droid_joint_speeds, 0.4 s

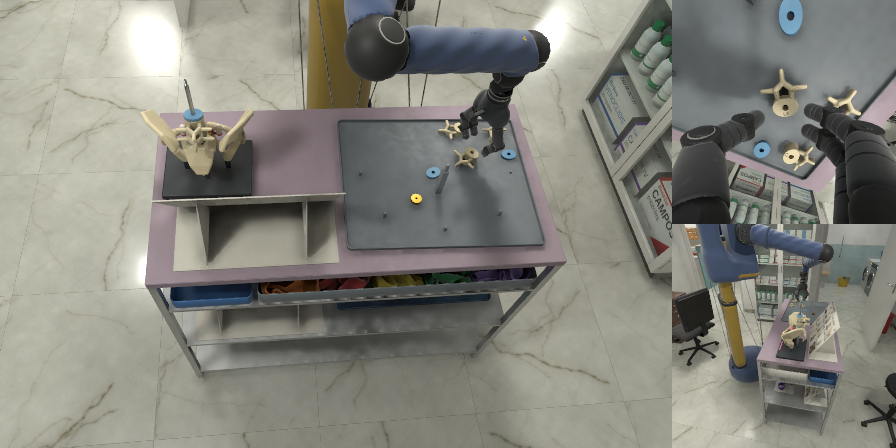R joints 78 42 -105 115 -72 -19 -5, 602 -198 955, 0 0 -100, -97 24 0, 50, tips 0 -37 177, 15 35 178, -15 35 178. Torso joints 946. Base. Camera 1012 -1221 2159, -34 38 -86, 67 74 6

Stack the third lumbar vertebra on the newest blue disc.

[-0.09, -0.02, -0.02, -0.09, 0.07, -0.06, -0.08, 0.67, 0.000, 0.000, 0.000, 0.000, 0.000, 0.000, 0.000, 0.000, 0.000, 0.000, 0.000, 0.000, 0.000]
